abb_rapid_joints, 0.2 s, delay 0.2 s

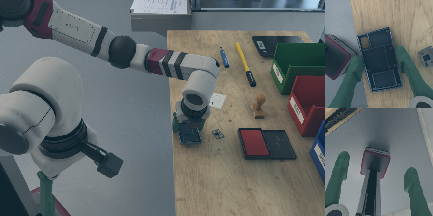R joints 89 -7 31 -164 111 -149, 522 74 226, 0 0 -100, 0 -100 0, 100. L joints 37 46 51 -160 108 121, 433 479 31, -29 24 -93, 63 78 0, 60. Torso joints 786. Camera 826 -42 667, -52 54 -66, 72 70 1
T_ROB_R: MoveAbsJ [88.5,-7.3,30.5,-163.9,111.1,-148.7], vmax, fine, tool0;
T_ROB_R: g_MoveTo 100.0;
T_ROB_L: MoveAbsJ [36.5,45.8,51.3,-159.8,108.1,120.8], vmax, fine, tool0;
T_ROB_L: g_MoveTo 60.0;
Set_torso [786.3];

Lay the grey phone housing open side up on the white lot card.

T_ROB_R: MoveAbsJ [88.3,-7.3,31.0,-164.0,111.4,-148.7], vmax, fine, tool0;
T_ROB_L: MoveAbsJ [30.7,49.6,60.5,-157.0,106.1,106.2], vmax, fine, tool0;
T_ROB_L: g_MoveTo 48.3;
